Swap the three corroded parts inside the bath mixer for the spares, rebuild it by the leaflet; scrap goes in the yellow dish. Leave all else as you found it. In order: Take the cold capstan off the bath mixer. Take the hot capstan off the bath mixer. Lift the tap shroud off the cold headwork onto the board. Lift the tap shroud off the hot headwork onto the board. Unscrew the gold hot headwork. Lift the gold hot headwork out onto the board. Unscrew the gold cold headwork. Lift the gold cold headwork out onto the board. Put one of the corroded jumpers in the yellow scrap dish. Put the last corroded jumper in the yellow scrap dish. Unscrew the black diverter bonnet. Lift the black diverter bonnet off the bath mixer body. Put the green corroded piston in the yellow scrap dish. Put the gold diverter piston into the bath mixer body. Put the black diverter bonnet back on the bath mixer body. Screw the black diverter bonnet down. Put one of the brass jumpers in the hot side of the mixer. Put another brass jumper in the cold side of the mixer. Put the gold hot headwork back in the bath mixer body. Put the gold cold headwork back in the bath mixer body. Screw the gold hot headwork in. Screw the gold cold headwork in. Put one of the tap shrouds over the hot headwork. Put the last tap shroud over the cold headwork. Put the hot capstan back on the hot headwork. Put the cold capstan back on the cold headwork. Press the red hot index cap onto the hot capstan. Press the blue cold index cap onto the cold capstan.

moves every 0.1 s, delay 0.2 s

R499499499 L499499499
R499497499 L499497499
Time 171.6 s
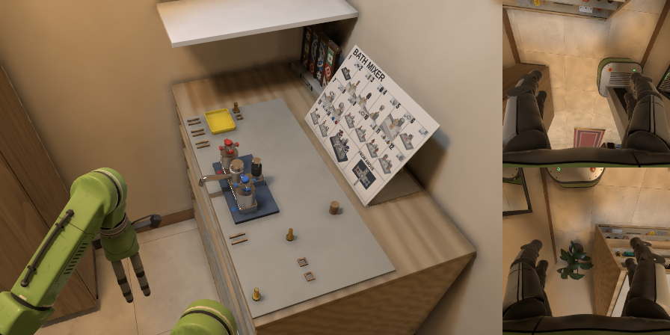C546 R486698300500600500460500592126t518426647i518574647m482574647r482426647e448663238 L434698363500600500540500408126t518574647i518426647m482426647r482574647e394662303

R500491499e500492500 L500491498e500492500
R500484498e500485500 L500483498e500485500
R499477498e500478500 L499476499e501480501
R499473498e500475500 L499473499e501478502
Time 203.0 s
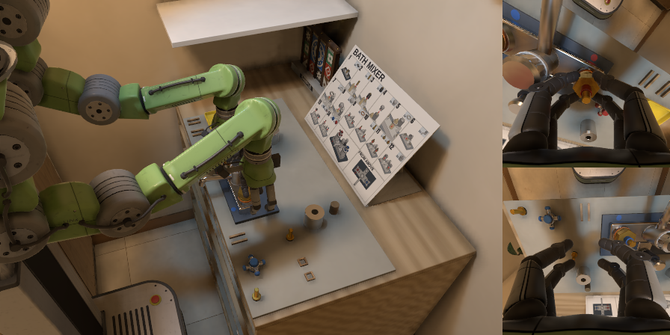C546 R505686401500600500468500595037t518473647i518526647m482526647r482473647e440642363 L485702458500600500416500554017t519516646i518483646m482484646r482516646e409644446

L499499499500443499500t499489495i501515494m501515494r501484493
L499499499500443499500t499490496i501513495m501514495r501486494
L499499499500442500500t499491496i501512496m501512495r501487495
L500499499500443500500t499491497i501512496m501513495r501487495
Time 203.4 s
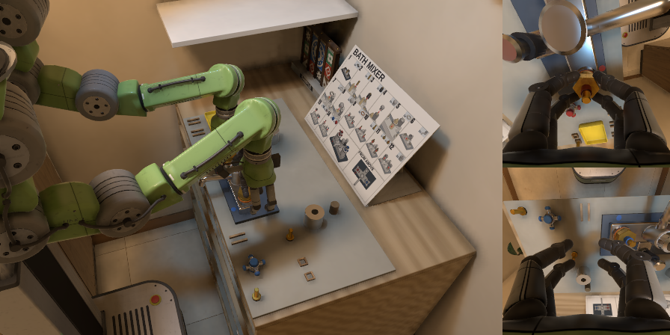C546 R505686401500600500468500595037t518473647i518526647m482526647r482473647e440642363 L485702458500600500407500464017t519517646i518483646m482484646r482516646e409640446

L500499499500443500500t499490497i501513496m501514495r501486495
L499499499500443500500t499488496i501514495m501515494r501485494e501495500
L500499499500443500500i501514495m501515494r501485494
L500499499500445500500t500492497i501511496m501511496r501489496
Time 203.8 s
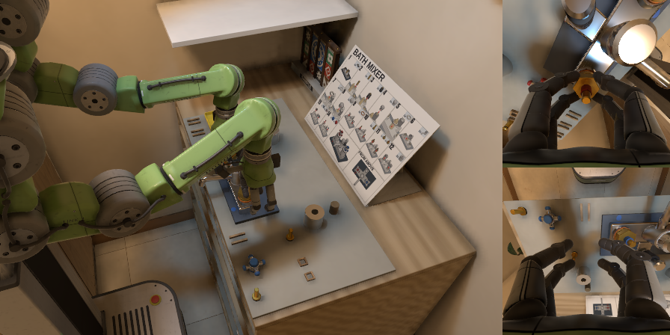C546 R505686401500600500468500595037t518473647i518526647m482526647r482473647e440642363 L485702458500600500456500410017t518517647i518483646m482484646r482516646e409637446

L500499499500455499500t500497499i500504499m500504499r500496499e500497500
L500499500500467500500t500501500i500499500m500499500r500501500e500502500
R499500499 L500499500500482500500t500502500i500499500m500499500r500501500
Lt500502500i500498500m500499500r500502500
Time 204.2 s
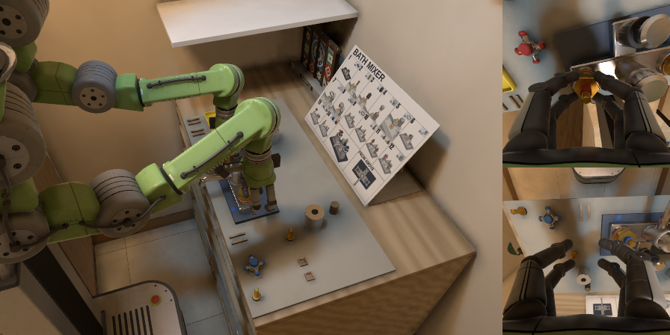C546 R505686401500600500468500595037t518473647i518526647m482526647r482473647e440642363 L485702458500600499520500402019t519517647i518482647m482482647r482517647e409636446

L499497500t500502500i500498500m500499500r500502500
L499495500501502500500t500505500i500494500m500495500r500506500
L498493501501512500500t500507500i500493500m500492500r500508500
L498493501500525500500m500494500r500506500
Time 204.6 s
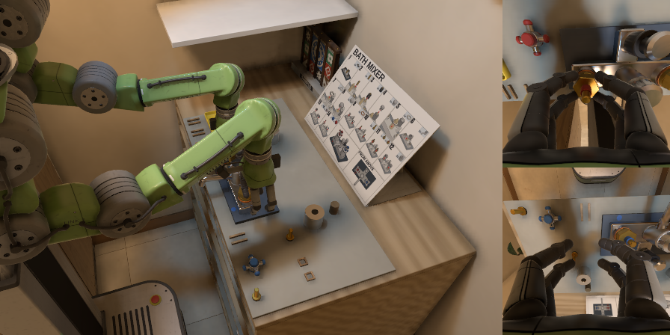C546 R505686401500600500468500595037t518473647i518526647m482526647r482473647e440642363 L485701458500600500523500403028t519522647i518478647m482478647r482521647e409635446

L498494501500541500500
L498496501500553500500
L499499501500558500500
L499500501500559500500
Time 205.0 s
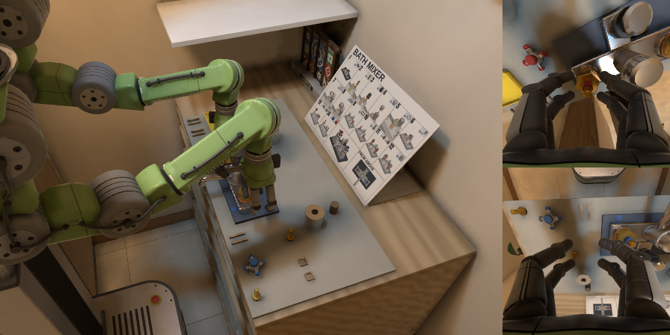C546 R505686401500600500468500595037t518473647i518526647m482526647r482473647e440642363 L485699459500600500470500404037t519526647i518474647m482474647r482526647e408637446

L499499500500559500500
L499499499500559500500
L499500499500559500500
L499500500500558501500
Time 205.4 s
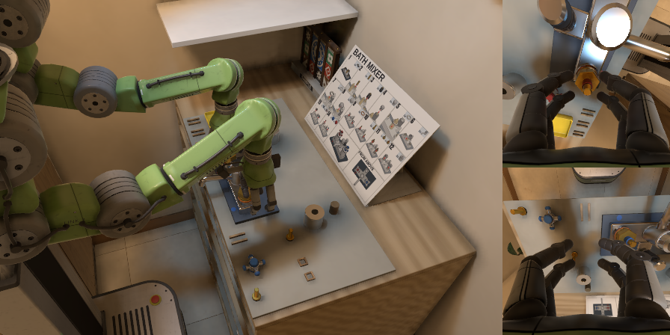C546 R505686401500600500468500595037t518473647i518526647m482526647r482473647e440642363 L485699459500600500404500472037t519526647i518474647m482473647r482526647e408640446

L499499500500559500500
L499499500500559500500
L499500499500559500500
L499499499500559500500
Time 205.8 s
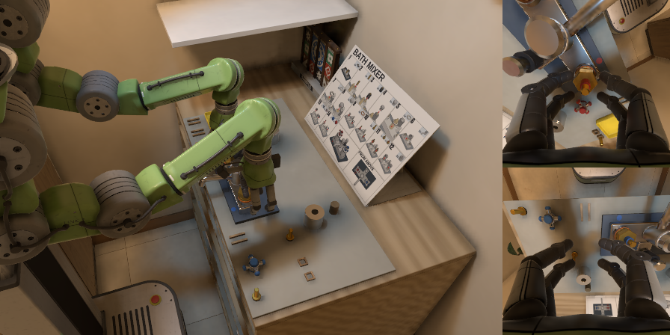C546 R505686401500600500468500595037t518473647i518526647m482526647r482473647e440642363 L485699459500600500411500545037t519526647i518474647m482473647r482526647e409643446

L499499500500559500500
L499500500500559500500
L499500500500559500500
L499499499500559500500
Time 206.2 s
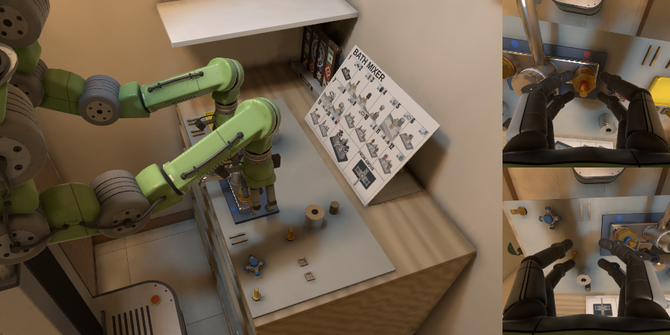C546 R505686401500600500468500595037t518473647i518526647m482526647r482473647e440642363 L485699459500600500478500598037t519526647i518474647m482473647r482526647e409646446

L499499499500559500500
L499499500500559500500
L499499500500559499500
L499500500500559499500
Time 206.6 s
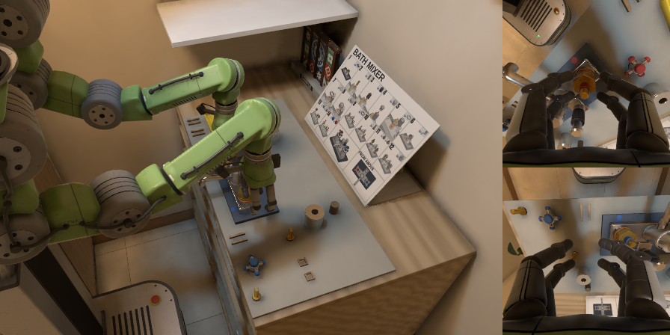C546 R505686401500600500468500595037t518473647i518526647m482526647r482473647e440642363 L485699459500600500561501580037t519526647i518474647m482473647r482526647e410649446

L499500499500558500500
L499500499501556500500
L499502498501547500500
L500504497500534500500t500496500i500503500m500504500r500497500
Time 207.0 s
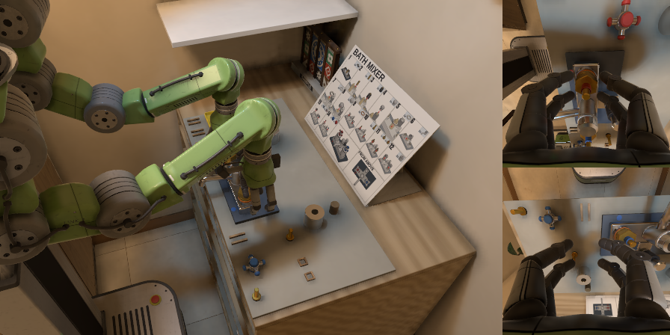C546 R505686401500600500468500595037t518473647i518526647m482526647r482473647e440642363 L485699459500600500600500506037t519526647i518474647m482473647r482526647e410652446

L500506497500519500500t500494500i500508500m500506500r500495500
L500507498t500494500i500505500r500495500
Lt500494500i500505500m500506500r500495500
Lt500495500i500505500m500506500r500495500
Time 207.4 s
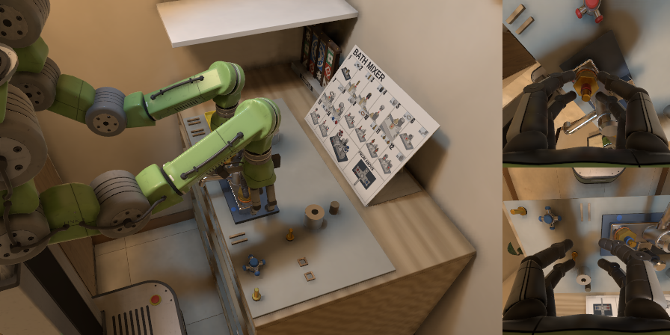C546 R505686401500600500468500595037t518473647i518526647m482526647r482473647e440642363 L485701458500600500596500474026t519521647i518479647m482478647r482522647e411654446

Lt500496498i500506498m500506498r500494498
Lt500488495i500517494m500518493r500483494
R499501500 L499501500500498500500t500482492i500524489m500526488r500476489
L499500500500488500500t500481491i500525488m500526487r500476488
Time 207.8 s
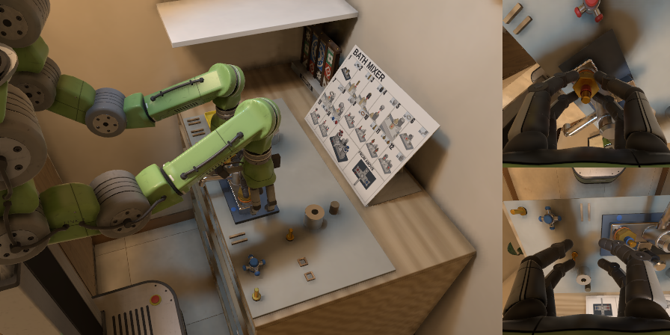C546 R505686401500600500468500595037t518473647i518526647m482526647r482473647e440642363 L485702458500600500597500474018t519517646i518483646m482482647r482517646e410655446

L499500500500475500500i500525488m500527487r500476489
R499499499 L499499500500459500500t499482492i500524489m500526488r500477489
L499499500500447499500i500525488m500526487r500477489
L499499499500442499500t499482492m500527487r500476488
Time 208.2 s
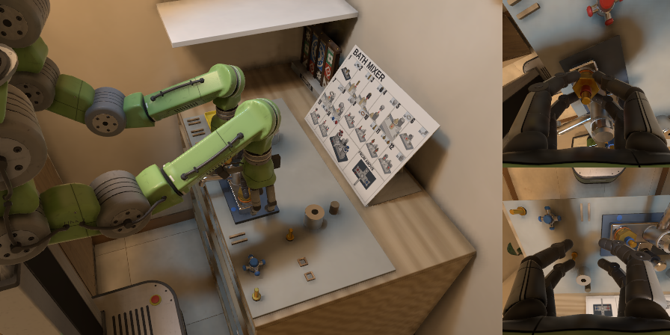C546 R505686401500600500468500595037t518473647i518526647m482526647r482473647e440642363 L485702458500600500600500509016t519516646i518484646m482483646r482515645e410653446

L499499499500441500500
L499499499500441500500
L499499499500441500500
L499499499500441500500
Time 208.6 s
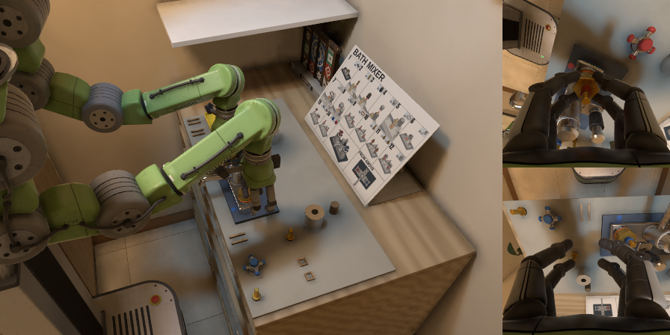C546 R505686401500600500468500595037t518473647i518526647m482526647r482473647e440642363 L485702458500600500558500582016t519516646i518484645m482483646r482515645e410650446

L499499499500441500500
L499499499500441500500
L499499499500441500500e500495500
L499499499500441500500
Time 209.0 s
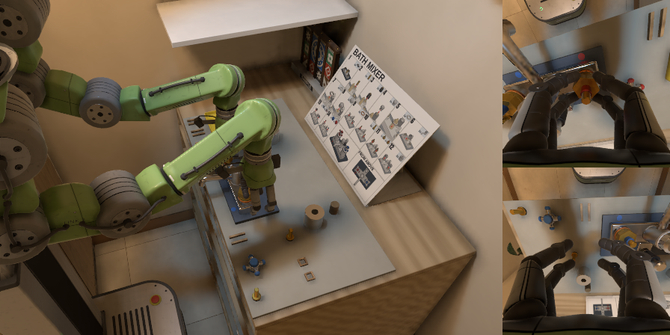C546 R505686401500600500468500595037t518473647i518526647m482526647r482473647e440642363 L485702458500600500475500597016t519516646i518484645m482483646r482515645e409646446

L499499499500441499500
L499499499500441500500
L499499499500441500500
L500499499500440500500
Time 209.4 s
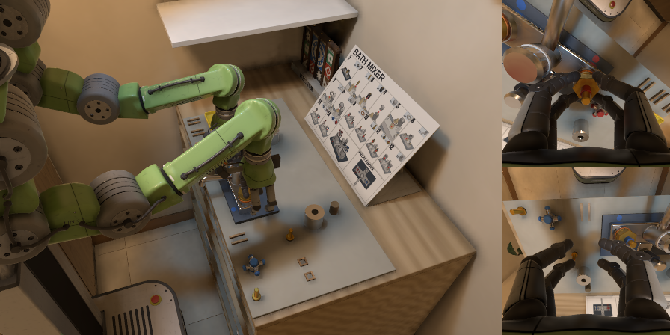C546 R505686401500600500468500595037t518473647i518526647m482526647r482473647e440642363 L485702458500600500410500543016t519516646i518484645m482483646r482515645e409643446

L500499499500441500500
L499499499500441500500
L499499500500441500500
L499499500501440500500e501495500
